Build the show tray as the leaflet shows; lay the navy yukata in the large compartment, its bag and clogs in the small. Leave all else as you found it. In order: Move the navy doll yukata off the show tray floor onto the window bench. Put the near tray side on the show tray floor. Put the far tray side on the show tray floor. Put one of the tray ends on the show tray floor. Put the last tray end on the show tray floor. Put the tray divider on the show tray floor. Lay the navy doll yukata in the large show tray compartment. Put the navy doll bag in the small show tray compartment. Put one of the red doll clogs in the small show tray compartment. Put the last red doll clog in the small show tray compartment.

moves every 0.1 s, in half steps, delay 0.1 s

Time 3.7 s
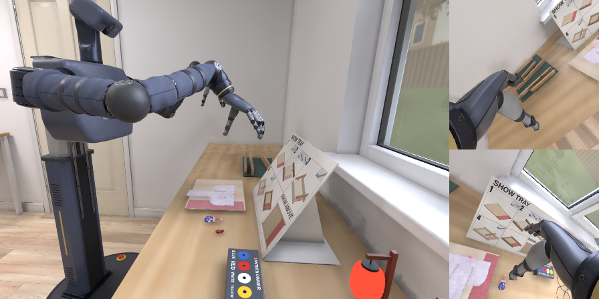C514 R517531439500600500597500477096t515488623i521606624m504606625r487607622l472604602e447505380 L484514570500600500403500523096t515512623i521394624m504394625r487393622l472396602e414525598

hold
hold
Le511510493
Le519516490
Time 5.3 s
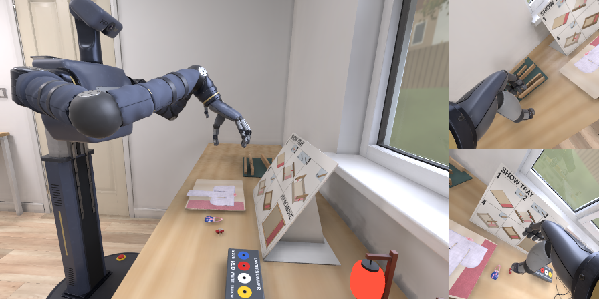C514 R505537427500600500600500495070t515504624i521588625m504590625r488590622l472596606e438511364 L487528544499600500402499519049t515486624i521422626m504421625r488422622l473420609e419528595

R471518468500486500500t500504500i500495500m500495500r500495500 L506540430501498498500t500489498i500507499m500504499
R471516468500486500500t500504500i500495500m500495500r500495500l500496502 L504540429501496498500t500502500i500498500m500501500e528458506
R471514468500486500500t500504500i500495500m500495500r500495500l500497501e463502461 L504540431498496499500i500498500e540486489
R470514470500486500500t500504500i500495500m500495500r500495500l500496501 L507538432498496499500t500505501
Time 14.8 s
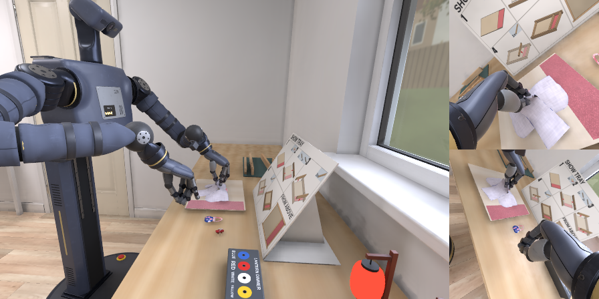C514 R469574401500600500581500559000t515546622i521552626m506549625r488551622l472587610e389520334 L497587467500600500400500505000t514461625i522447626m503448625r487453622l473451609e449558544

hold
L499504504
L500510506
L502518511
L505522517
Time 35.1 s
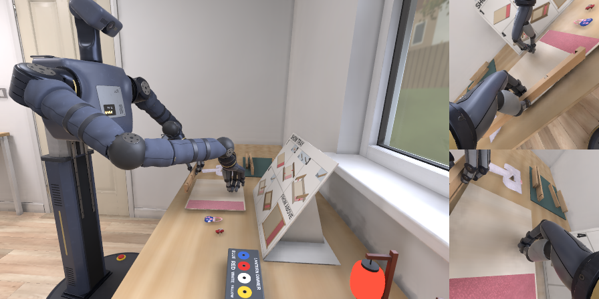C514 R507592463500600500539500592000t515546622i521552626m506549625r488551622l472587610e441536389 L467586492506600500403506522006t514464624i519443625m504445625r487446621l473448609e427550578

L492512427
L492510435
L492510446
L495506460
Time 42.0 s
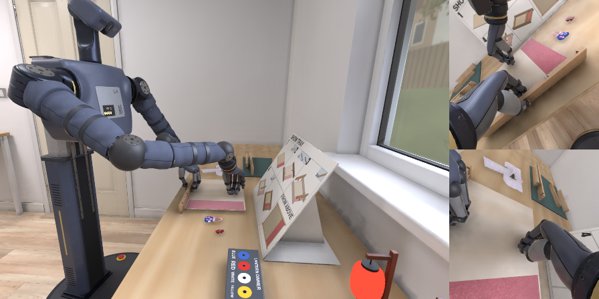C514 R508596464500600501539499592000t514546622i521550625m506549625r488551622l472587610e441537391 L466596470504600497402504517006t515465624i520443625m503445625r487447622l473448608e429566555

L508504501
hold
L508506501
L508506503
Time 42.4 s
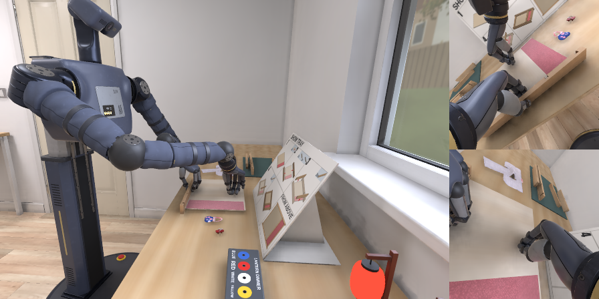C514 R508596464500600501539499592000t514546622i521550625m506549625r488551622l472587610e441537391 L467596470504600497402504517006t515465624i520443625m503445625r487447622l473448608e430566554

L508504503
L508504501
hold
L506504500
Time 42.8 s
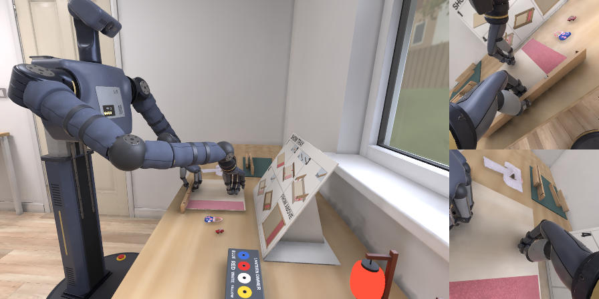C514 R508596464500600501539499592000t514546622i521550625m506549625r488551622l472587610e441537391 L467596470504600497402504517006t515465624i520444625m503445625r487447622l473448608e430566555

hold
L506504500
L508504501
hold
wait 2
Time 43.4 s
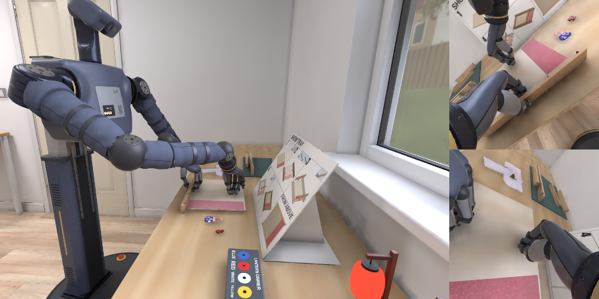C514 R508596464500600501539499592000t514546622i521550625m506549625r488551622l472587610e441537391 L468596470503600497402504517006t515465624i520444625m503445625r487447622l473448608e430566554

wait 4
L508504501
hold
L510504502t503468485m501504498l501500500
hold
L510504502
R497526497
L513504500
hold
Li499521490l499499500
hold
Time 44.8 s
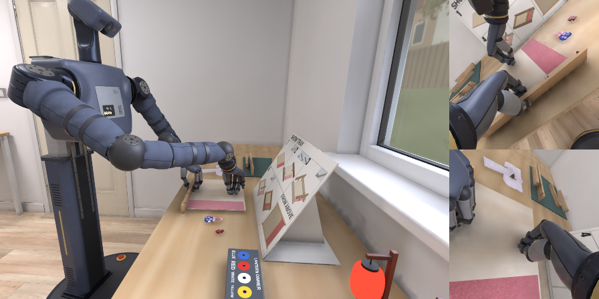C514 R508596464501600501540499592000t514546622i521550625m506549625r488551622l472587610e441537391 L468596470503600497402503517006t515466624i520444625m504445625r487447622l474448608e430566554

hold
Li497519491
hold
hold
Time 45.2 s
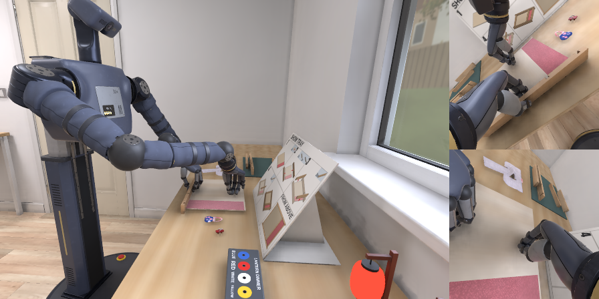C514 R508596464501600501540499592000t514546622i521550625m506549625r488551622l472587610e441537391 L468596470503600497402503517006t516466624i522444625m504445625r488447621l473447608e430566554

Li499520490
hold
L510504502
Li500521490
L508504501
L506504500
Lt502467484i498519491
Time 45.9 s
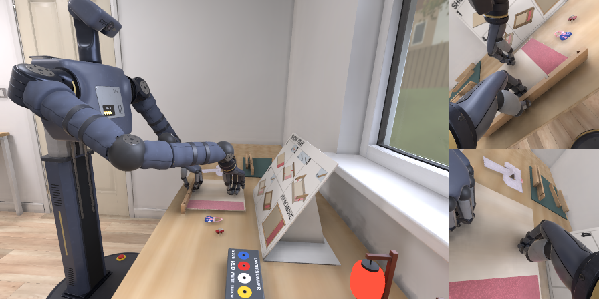C514 R508596464501600501540499592000t514546622i521550625m506549625r488551622l472587610e441537391 L468596470503600497402504517006t516466624i522444625m504445625r487447622l473447608e430566554

L504504499
L504504499t502467484i499521490
L504504501i503524488r500503499
L502504501
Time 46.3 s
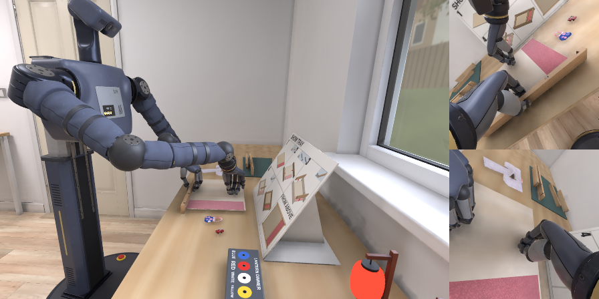C514 R508596464501600501540498592000t514546622i521550625m506549625r488551622l472587610e441537391 L468596470503600497402504517006t515465624i517444625m504445625r487447622l473447608e430566554

Li499521490
L501504498
hold
hold
Lt500468485
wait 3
L502504501
hold
L502502501
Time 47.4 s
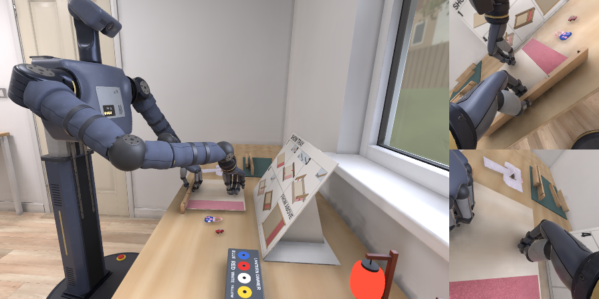C514 R508596464500600501539499592000t514546622i521550625m506549625r488551622l472587610e441537391 L468596470504600497402504517006t516465624i521444625m504445625r487447622l473447608e430566554

hold
L503502503
Lt499468485r501504498
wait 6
L506504500
hold
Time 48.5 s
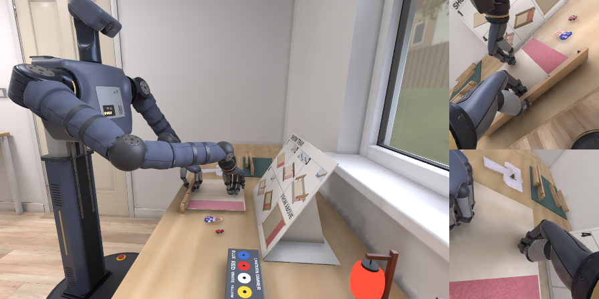C514 R508596464500600501539499592000t514546622i521550625m506549625r488551622l472587610e441537391 L468596470504600497402504517006t516465624i521444625m504445625r487447622l473447608e430566555

hold
Lt498468485
hold
L504504499500498500500
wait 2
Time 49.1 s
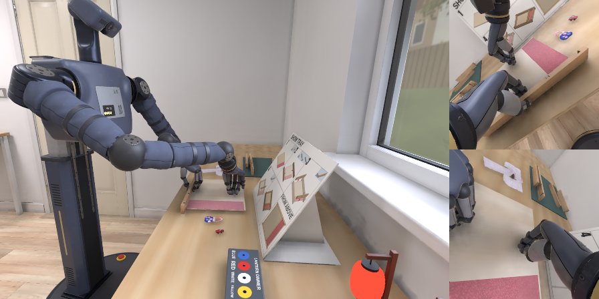C514 R508596464501600501539499592000t514546622i521550625m506549625r488551622l472587610e441537391 L468596470504600497401504516006t516465624i521444625m504445625r487447622l473447608e430566555

Lt499491497i500503498m500492500r500492500l499492501
Lt500501500i499493500r501493500l498490501
Lt499500500i498493500m501493499r502493499l499490501
Li498493500m501492499r500492500l500489501
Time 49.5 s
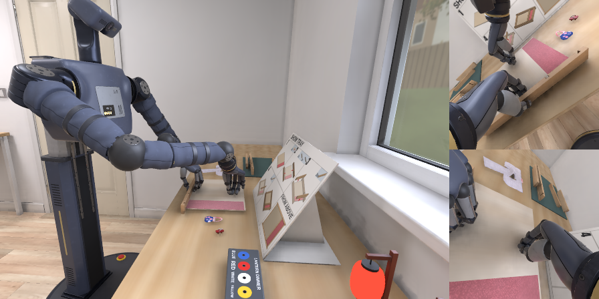C514 R508596464501600501539499592000t514546622i521550625m506549625r488551622l472587610e441537391 L468596470504600497401504516012t516466624i520440625m504438625r488441621l471439609e429566554

Lt500498500i498493499m500491500r499491501l500489500
Li500493499m499492501r498490501l501490499
Li502492500r499494501
Li502494501
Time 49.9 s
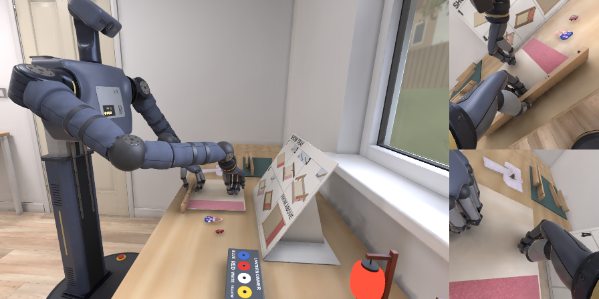C514 R508596464500600501539499592000t514546622i521550625m506549625r488551622l472587610e441537391 L468596470504600497401504516022t516467625i519432624m504429625r487430622l472426609e430566555

Li501497501
Li500500501m500499501
Lm501498501
hold
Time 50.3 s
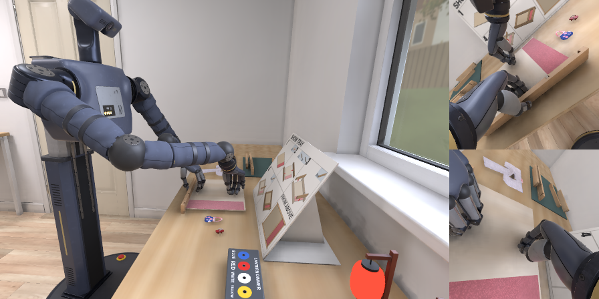C514 R508596464501600501539499592000t514546622i521550625m506549625r488551622l472587610e441537391 L468596470504600497401504516025t516467625i520428625m504428625r487429622l472425609e430566555

L504504499i501502500
Lt500499500i500501500
Lt500499500i500499500m499500500
Lt500501500i499498500m499499500r500498500l500498500
Lt500502500i500496500m500497500r500497500l500497500
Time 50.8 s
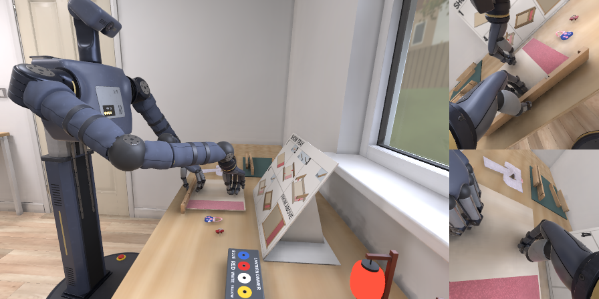C514 R508596464501600501539499592000t514546622i521550625m506549625r488551622l472587610e441537391 L468596470504600497401504516025t516468625i520429626m505428625r487429622l472425609e430566554

Lt500504500i500495500m500496500r500496500l500496500
Lm500496500r500499500l500499500
Li500497500l500503500
Li500497500m500498501l500504500
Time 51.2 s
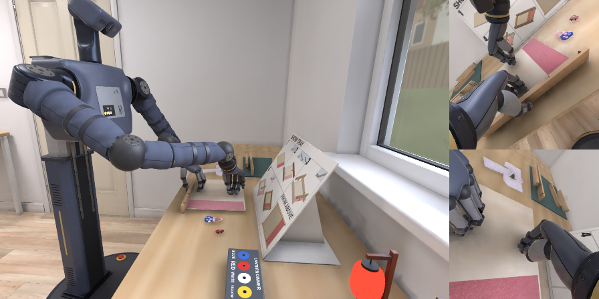C514 R508596464500600501539499592000t514546622i521550625m506549625r488551622l472587610e441537391 L468596470504600497401504516032t515472625i520424625m504425625r487425622l472421609e430566554

L502498501
L500490500m500498501
L500476500t500502500i500503500m500499500
L500460500t500505500i500506500m500503500r500501499l500501500
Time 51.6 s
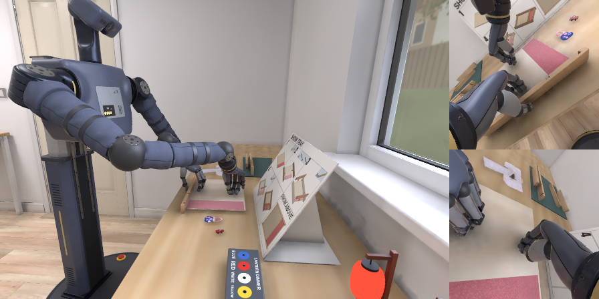C514 R508596464500600501539499592000t514546622i521550625m506549625r488551622l472587610e441537391 L468595470504600497401504516035t515472625i520422625m504423626r487426622l472425609e430566554

L502446505i501506500m500505500r501502499e522490493
L506438513t500503499i501504500m500506500
L514446531
L524470551502502501500
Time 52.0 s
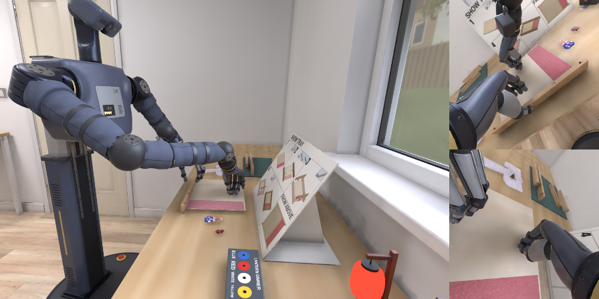C514 R508596464500600501539499592000t514546622i521550625m506549625r488551622l472587610e441537391 L468583472504600497401504516034t515477625i521428625m504427626r488427622l472426609e434564553

L533488567t500501500
L535496572502502501500
L534498572502504501500e488444581
L534498572
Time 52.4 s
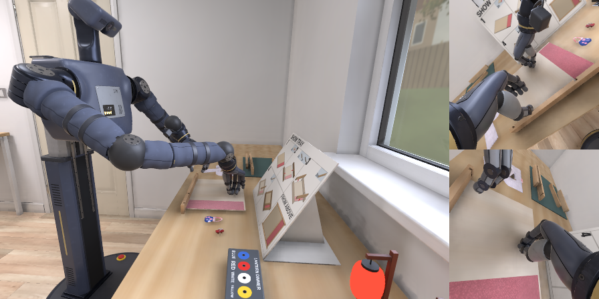C514 R508596464500600501539499592000t514546622i521550625m506549625r488551622l472587610e441537391 L473579485504600498402504517034t515477624i521429625m504429626r488428622l472426609e433557566

L535498572500502500500
L534496570502502501500
L534494570
L534496572503502499500
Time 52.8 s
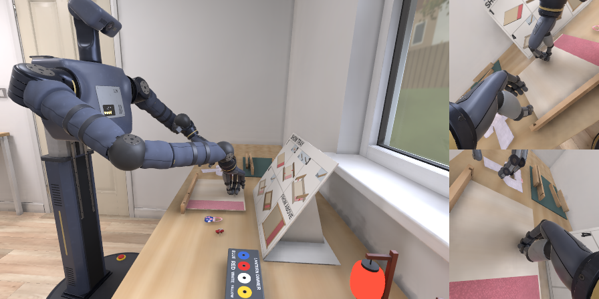C514 R508596464500600501539499592000t514546622i521550625m506549625r488551622l472587610e441537391 L480578500504600499402504520034t515478624i521429625m504429626r488428622l472426609e429543582

L536498571
L545498565500502500500
L554498556
L561498543
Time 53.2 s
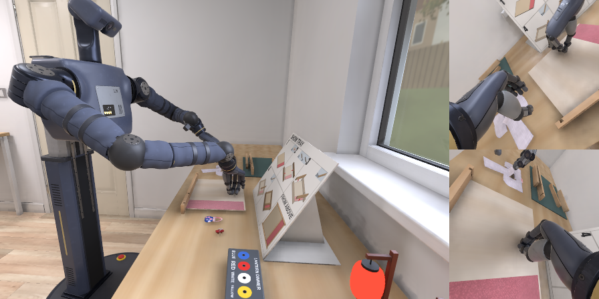C514 R508596464500600501539499592000t514546622i521550625m506549625r488551622l472587610e441537391 L488576516504600500402504521034t515478624i521429625m504429626r488428622l472426609e425527593

L568500535
L573504533
L575508534
L576506532
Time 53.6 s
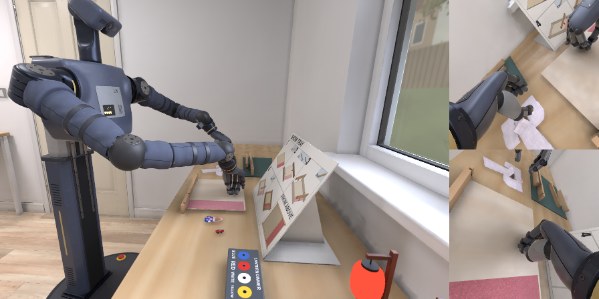C514 R508596464500600501539499592000t514546622i521550625m506549625r488551622l472587610e441537391 L502576524504600499402504521034t515478624i521429625m504429626r488428622l472426609e427525594

L574506531
L573504533
L573504533
L574504531
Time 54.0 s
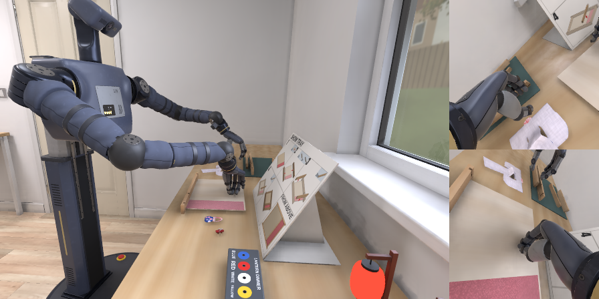C514 R508596464500600501539499592000t514546622i521550625m506549625r488551622l472587610e441537391 L518577531504600500402504521034t515478624i521429625m504429626r488428622l472426609e432528590

L572506530
L571506532
L563514527
L543530516
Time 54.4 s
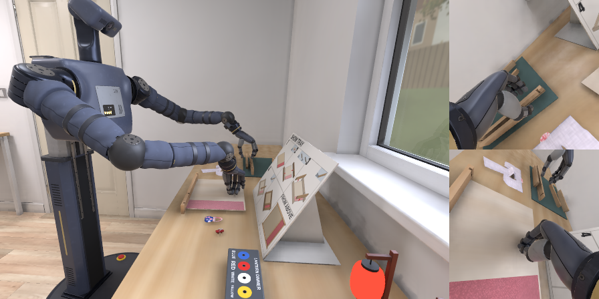C514 R508596464500600501539499592000t514546622i521550625m506549625r488551622l472587610e441537391 L533577538504600499402504521034t515478624i521429625m504429626r488428622l472426609e439532584

L525540507
L511534504
L504524501
hold
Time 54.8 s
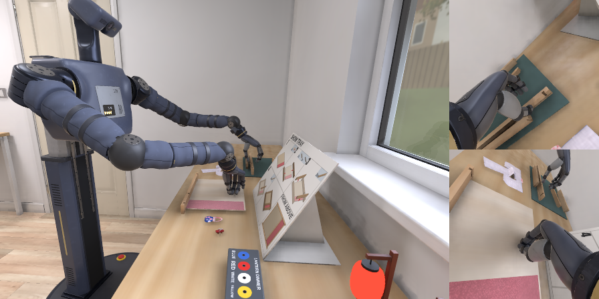C514 R508596464500600501539499592000t514546622i521550625m506549625r488551622l472587610e441537391 L539584540504600499402504522034t515478624i521429625m504429626r488428622l472426609e441535580

hold
hold
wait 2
L504512499
L506520500
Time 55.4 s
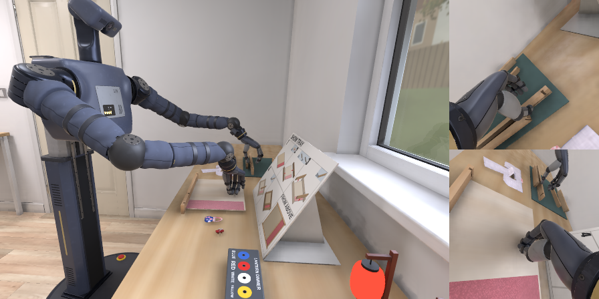C514 R508596464500600501539499592000t514546622i521550625m506549625r488551622l472587610e441537391 L539585540504600500402504521034t515478624i521429625m504429626r488428622l472426609e441536580

L504524499
L504524501e501500498
L502524501
L503522499
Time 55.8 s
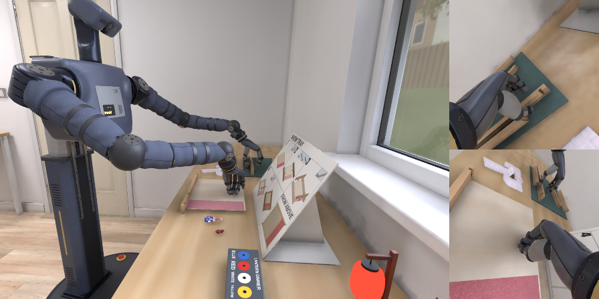C514 R508596464500600501539499592000t514546622i521550625m506549625r488551622l472587610e441537391 L539589540504600500402504521034t515478624i521429625m504429626r488428622l472426609e441537579

L503524497
L504522499
hold
L502506501
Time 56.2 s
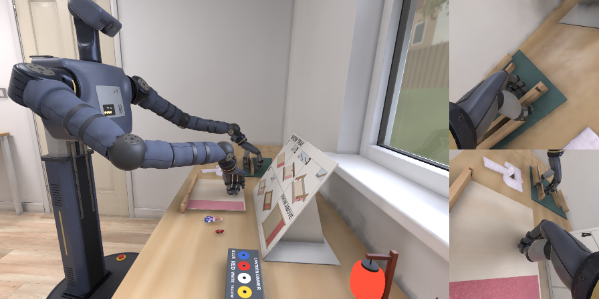C514 R508596464500600501539499592000t514546622i521550625m506549625r488551622l472587610e441537391 L540594540504600499402504521034t515478624i521429625m504429626r488428622l472426609e441538578

hold
hold
Lt500496500i500504500m500505500r500504500l500505500
Lt500495500i500505500r500505500l500506500
Li500505500m500506500r500505500l500505500
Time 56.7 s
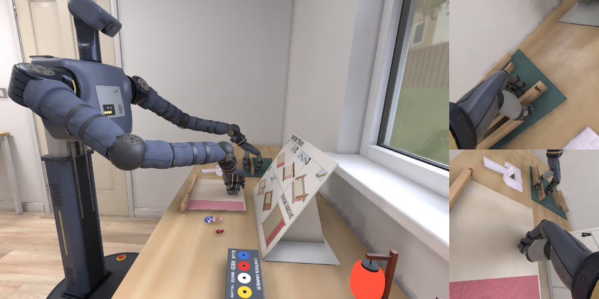C514 R508596464500600501539499592000t514546622i521550625m506549625r488551622l472587610e441537391 L539594540504600500402504521030t515476624i521431625m504432626r488430622l472429609e441538578

Lt500496500i500505500m500506500r500505500l500505500
Lt500496500i500505500m500506500r500505500l500505500
Lt500496500i500505500m500506500r500505500l500505500
Lt500496500i500506500m500506500r500505500l500505500
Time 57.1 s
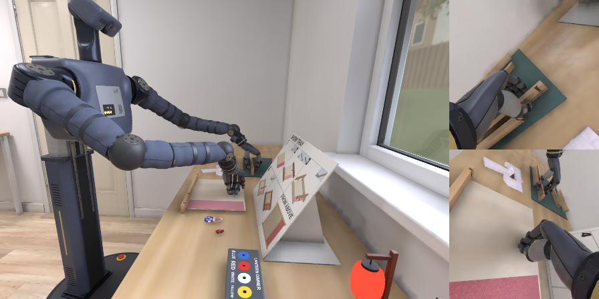C514 R508596464500600501539499592000t514546622i521550625m506549625r488551622l472587610e441537391 L539594540504600500402504521019t515471624i521436626m504438626r488436622l472434609e441538578

Lt500496500i500506500m500506500r500505500l500505500
Lt500496500i500506500m500506500r500505500l500505500
Lt499500500i500503500m500506500r500505500l500505500
Lt501487496i499507497m500503498r500507500l500507500
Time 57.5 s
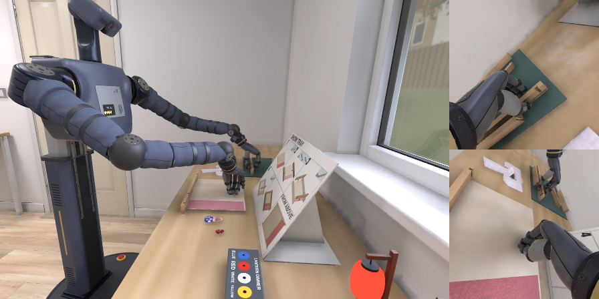C514 R508596464500600501539499592000t514546622i521550625m506549625r488551622l472587610e441537391 L540594540504600500402504521009t515468625i521443626m504445626r488443622l472441609e441538578

Lt503473489i499513494m500506496r500506500
Lt504463482i499517492m501508494
Lt504466483r501505498
Li499520491m501511494r501506497l501501500
